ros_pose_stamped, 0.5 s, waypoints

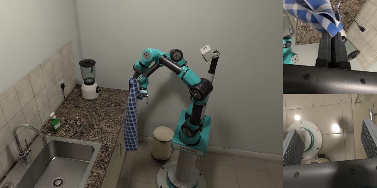R 500 42 1008, -18 72 -68, 97 25 0, 94. L 460 337 1422, 47 9 -88, 82 32 48, 4. Camera 13 1561 2135, 26 -80 -55, -94 -34 5
right_pose: {position: {x: 0.5004, y: 0.0424, z: 1.0077}, orientation: {x: -0.561, y: -0.723, z: -0.249, w: 0.317}}
right_gripper: {position: 0.0940}
left_pose: {position: {x: 0.4597, y: 0.3366, z: 1.4216}, orientation: {x: 0.555, y: 0.794, z: 0.178, w: 0.174}}
left_gripper: {position: 0.0036}

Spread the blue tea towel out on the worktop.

right_pose: {position: {x: 0.5004, y: 0.0424, z: 1.0077}, orientation: {x: -0.565, y: -0.720, z: -0.251, w: 0.315}}
left_pose: {position: {x: 0.4582, y: 0.3294, z: 1.4801}, orientation: {x: 0.543, y: 0.779, z: 0.224, w: 0.218}}
left_gripper: {position: 0.0001}
